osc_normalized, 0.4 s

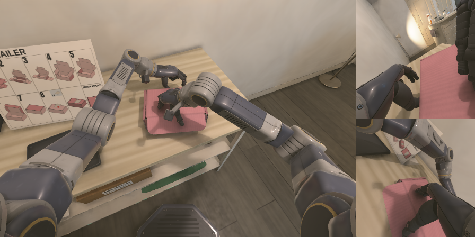R 470 30 96, 2 3 -100, 70 72 4, 96, tips 15 -12 123, 21 103 125, 3 106 125, -12 107 122, -28 104 103. L 652 6 52, -4 -36 -93, -33 89 -33, 46, tips 15 -16 124, 24 -77 126, 7 -77 125, -10 -40 66, -21 -39 60. Base. Head 0 55. Camera 106 -1 594, 57 0 -82, 0 -100 0

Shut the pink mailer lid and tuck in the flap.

[-0.004, 0.003, -0.013, 0.019, -0.020, -0.002, -1.00, 0.000, 0.000, 0.000, 0.000, 0.000, 0.000, 0.001, 0.010, 0.000, 0.000, 0.000, 0.000, 0.000, 0.000, 0.000, 0.000, 0.000, 0.000, 0.000, 0.000, 0.000, 0.03, 0.000, 0.000, 0.000, 0.000, 0.000, 0.000, 0.000, 0.000, 0.000, 0.000, 0.000, 0.000, 0.000, 0.000, 0.000, 0.000, 0.000, 0.000, 0.000, 0.000]
